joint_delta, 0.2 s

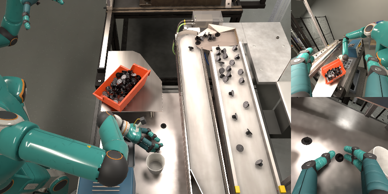R joints 62 79 -84 121 -164 92 15, 448 -460 21, 50 -66 -56, -57 -74 35, 21, tips 0 -19 145, 12 19 146, -12 19 146. L joints 58 31 7 114 -65 81 -136, 386 55 415, -16 -98 -7, -92 18 -36, 126, tips 0 75 145, 12 -74 147, -12 -74 147. Torso joints 456. Camera 100 -783 1016, 39 43 -82, 72 -70 -2

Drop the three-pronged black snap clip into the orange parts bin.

R502498494497502497502502t500499500i500500500m500500500 L500500500500500500499500
